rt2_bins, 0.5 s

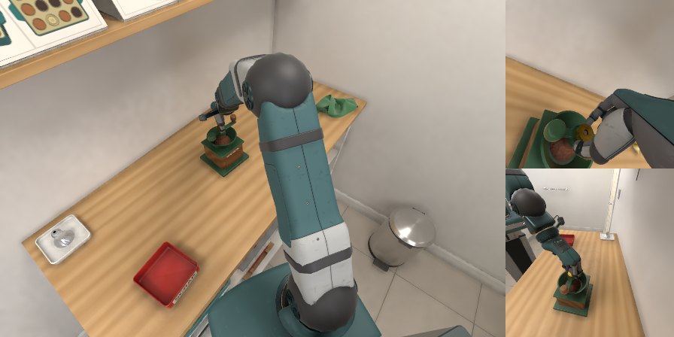R 700 1 179, 0 0 -100, 100 -2 0, 17, tips 16 24 123, 16 69 125, 6 44 71. Camera 10 145 803, 58 -23 -78, -37 -93 0

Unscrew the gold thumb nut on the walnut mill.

0 128 128 128 128 128 128 255 125 143 124 131 112 124 128 128 128
